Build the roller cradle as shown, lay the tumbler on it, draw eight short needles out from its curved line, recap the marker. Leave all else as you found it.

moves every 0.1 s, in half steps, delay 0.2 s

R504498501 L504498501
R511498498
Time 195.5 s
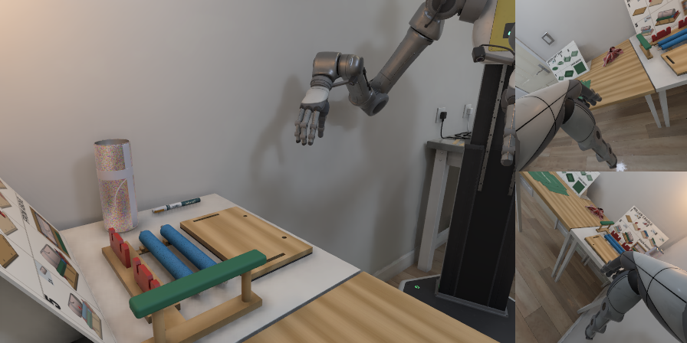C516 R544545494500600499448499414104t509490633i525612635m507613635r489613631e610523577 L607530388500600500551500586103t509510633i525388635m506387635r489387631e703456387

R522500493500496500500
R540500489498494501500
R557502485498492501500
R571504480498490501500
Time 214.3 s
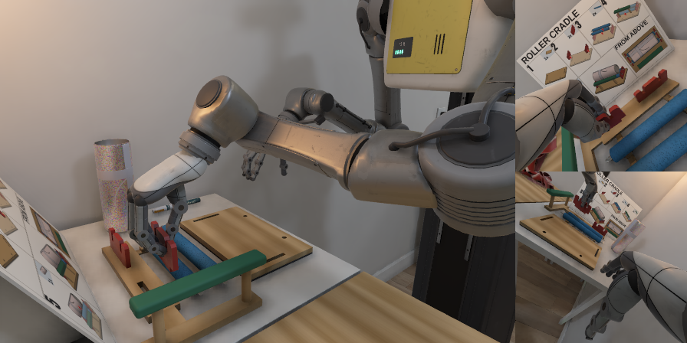C516 R509568474492599494418490443104t509490633i525612635m507613635r489613631e609548522 L463563369499600500587501550001t517461633i525443636m506443634r488444631e556522328

L522496510500524500500t504459478r500508496
L524498510502524500500t504459478
L526500511502524500500t504459478
L526498511500524498500t504459478i494526486e514486475
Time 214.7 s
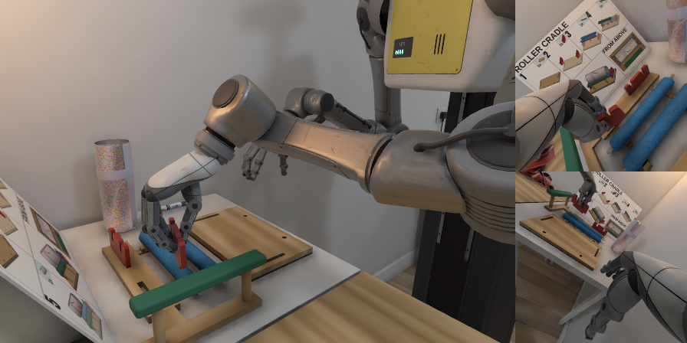C516 R509568474492599494418490443104t509490633i525612635m507613635r489613631e609548522 L468563371500600499594501534001t517461633i525443636m506443634r489444632e560521323

L524496510500522498500t504459478
L522496512500522500500t504459478
L522498510500524500500t504459478
L524498510502524500500t504459478
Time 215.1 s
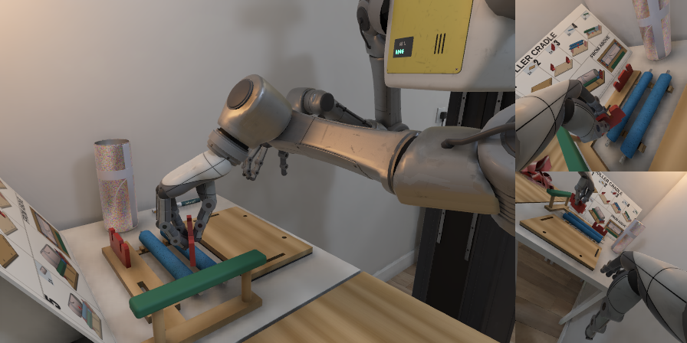C516 R509568474492599494418490443104t509490633i525612635m507613635r489613631e609548522 L473563373500600500599500517001t517461633i525443636m506443634r489444631e564519318

L524496510502524500500t504459478
L524496512500522500500t504459478
L524496512500522498500t504459478
L526498513500524498500t504459478
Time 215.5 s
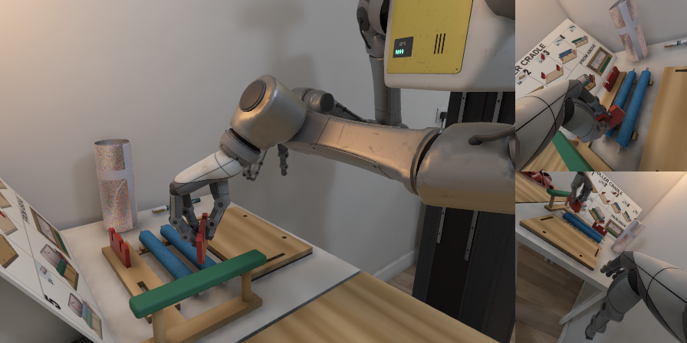C516 R509568474492599494418490443104t509490633i525612635m507613635r489613631e609548522 L478563376500600500600501498001t517461633i525443636m506443634r489444631e567517313

L526498511500524500500t504459478
L526498511500524500500t504459478e507480479
L526496513502524500500t504459478
R502498500 L524496510502522500500t504459478
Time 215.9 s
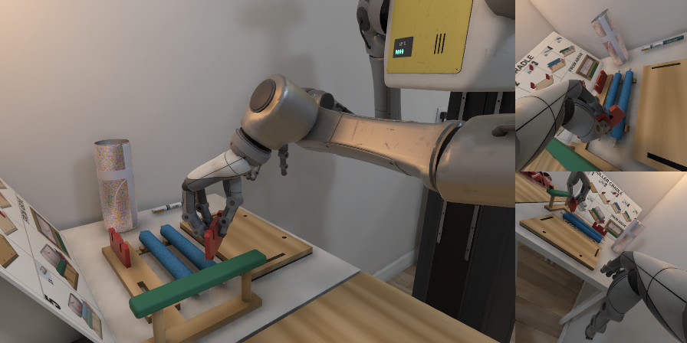C516 R509568474492599494418490443104t509490633i525612635m507613635r489613631e609548522 L483562378500600500598500481001t517461633i525443636m506443634r489444631e570514309

L524496510500522498500t504459478
L524496510500524500500t504459478
L524498512500524500500t504459478
L524498510500524498500t504459478
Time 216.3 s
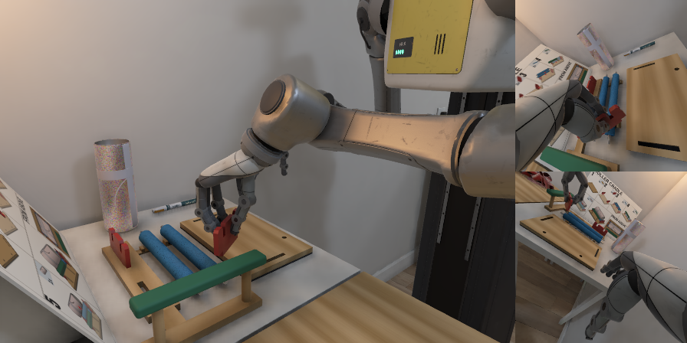C516 R509568474492599494418490443104t509490633i525612635m507613635r489613631e609548522 L488562381500600500593500464001t517461633i525443636m506443634r489444631e571510305

L524498510500522498500t504459478
L524498510500522500500t504459478
L524498512502524500500t504459478
L526500513502524500500t504459478
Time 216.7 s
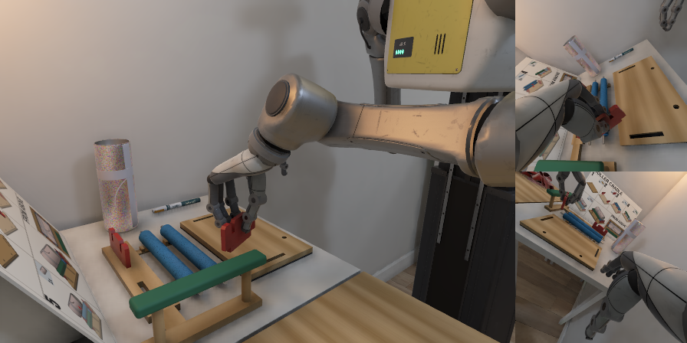C516 R509568474492599494418490443104t509490633i525612635m507613635r489613631e609548522 L493562383500600500585500448001t517461633i525443636m506443634r489444631e572506302

L530506513500524500500t504459478
L533512516500522498500t504459478m499509496
L536516519500522498500t504459478
L535522519500520500500t504459478
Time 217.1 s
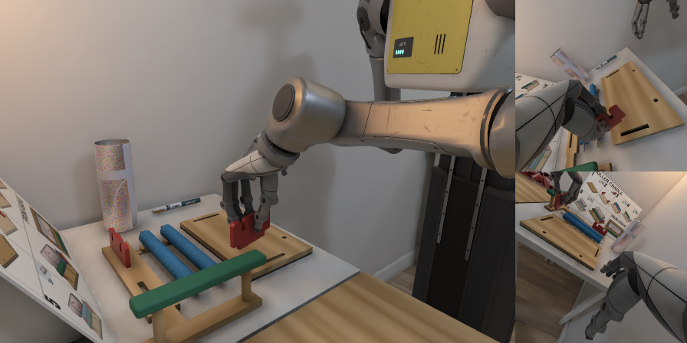C516 R509568474492599494418490443104t509490633i525612635m507613635r489613631e609548522 L499563385499600500574500433001t517461633i525443636m506443634r489444631e572503300

L529530515500514500500t504459478m500509495
L520530511500508500500t504459478
L513524507500504500500t504459478
L505514503t504459478
